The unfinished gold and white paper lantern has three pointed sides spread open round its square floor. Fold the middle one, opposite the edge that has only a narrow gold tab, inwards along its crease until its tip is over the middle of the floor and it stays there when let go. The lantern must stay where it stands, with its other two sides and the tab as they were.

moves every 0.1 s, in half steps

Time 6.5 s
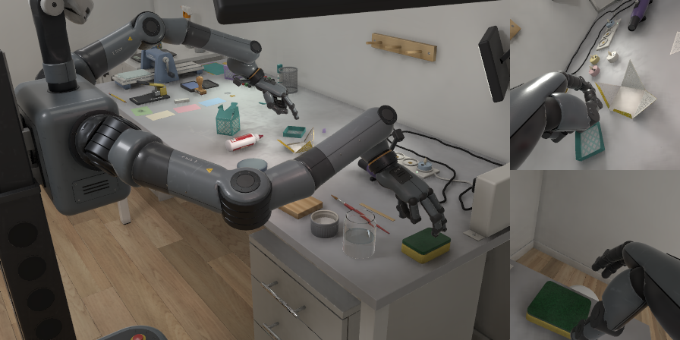C526 R585652504524597500550487414086t517496623i528598625m506598625r487540567e493614466 L516654672510600500403509523000t535423594i530390621m506460564r487463559e422572637

R501512502e502496503 L500512497501500502500
Re502494499
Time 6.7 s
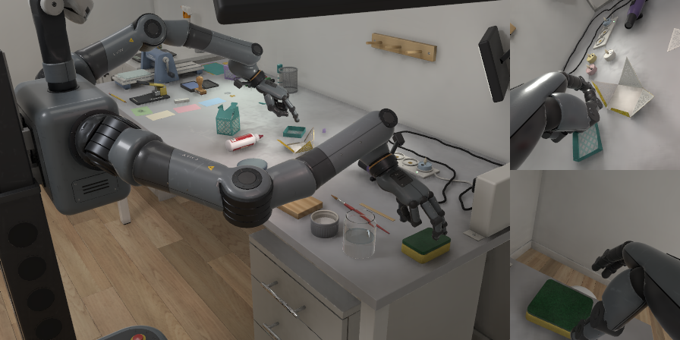C526 R585654504525597498550486415086t517496623i528598625m506598625r487540567e493613466 L516656672509600500403509524000t535423594i530390621m506460564r487463559e423572637

R500500500 L500502500
R500500500 L500500500
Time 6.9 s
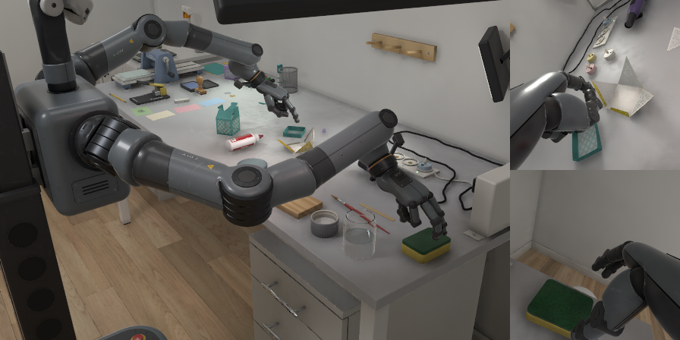C526 R585654504525597499550486415086t517496623i528598625m506598625r487540567e493613466 L516656672509600501403508523000t535423594i530390621m506460564r487463559e423573637

hold
R500502500
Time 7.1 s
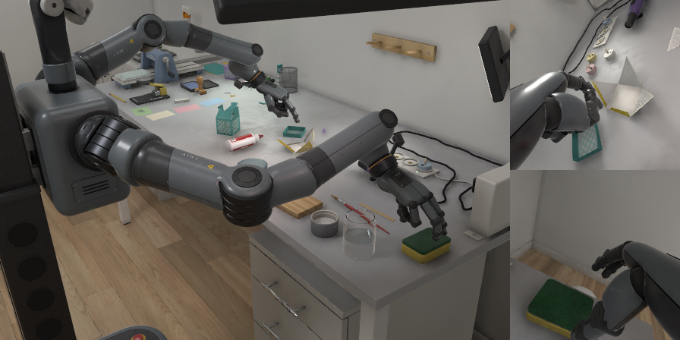C526 R585654504525597499550486415086t517496623i528598625m506598625r487540567e493613466 L516656672509600501403509523000t535423594i530390621m506460564r487463559e423573637

R501510502
R504520502e501500504
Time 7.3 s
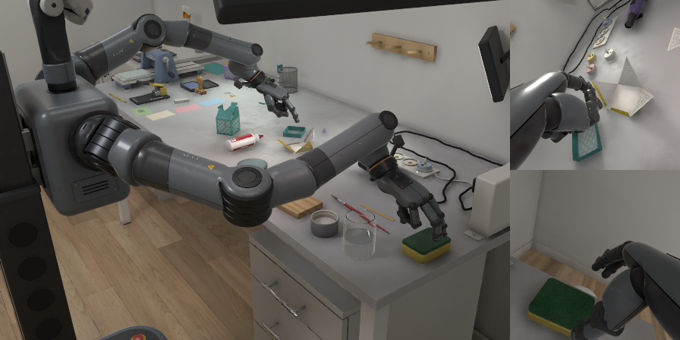C526 R586655504525597499550486415086t517496623i528598625m506598625r487540567e493613466 L516656672509600501403509523000t535423594i530390621m506460564r487463559e423573637

R504530502500498500500e504494505
R505536503e505494506
